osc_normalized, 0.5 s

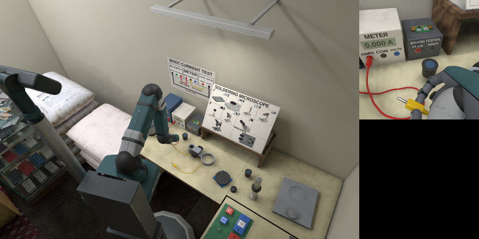R 514 2 889, 30 53 -79, 54 -78 -32, 1, tips 18 34 107, 21 56 108, 7 45 62. Base. Camera -416 -466 2156, 64 26 -72, 28 -95 -9

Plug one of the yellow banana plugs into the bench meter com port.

[0.161, 0.113, 0.053, 0.228, 0.170, -0.309, 1.00, 0.000, 0.000, 0.000, 0.000, 0.000, 0.000, 0.000, 0.000, 0.000, 0.000, 0.000, 0.000]
